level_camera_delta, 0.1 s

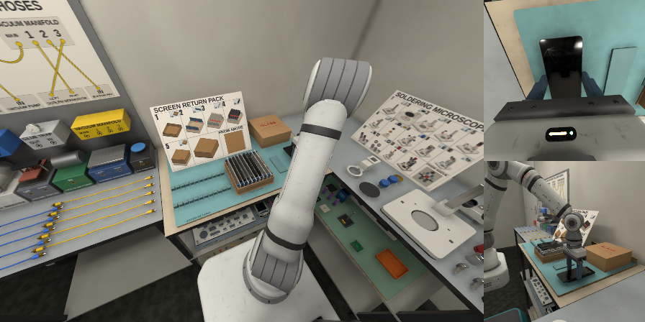R 292 574 584, 0 100 0, -92 0 -39, 67. Base. Head -23 46. Camera 612, 0 72 69, 100 0 0

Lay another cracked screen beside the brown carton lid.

R500492500500500500492
